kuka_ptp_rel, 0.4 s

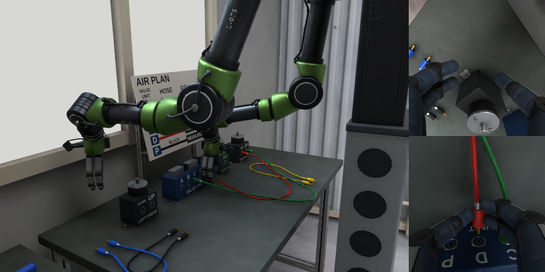R joints -16 -1 81 -33 -89 -72, 431 -166 53, 0 10 -99, -3 99 10, 6, tips 0 -11 144, 12 12 146, -12 13 147. L joints 7 14 76 35 -69 116, 598 221 145, 1 0 -100, 64 -77 1, 45, tips 0 32 146, 12 -30 147, -12 -30 147. Torso joints 816. Base. Camera -152 847 516, 50 -83 -25, -86 -51 -2

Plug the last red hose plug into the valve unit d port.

R: PTP_REL {A1 0.31, A2 0.96, A3 -0.88, A4 -0.04, A5 0.07, A6 -0.33}
R: GRIP(0.0)
L: PTP_REL {A1 -0.01, A2 0.14, A3 -0.25, A4 0.01, A5 0.06, A6 -0.04}
L: GRIP(45.0)
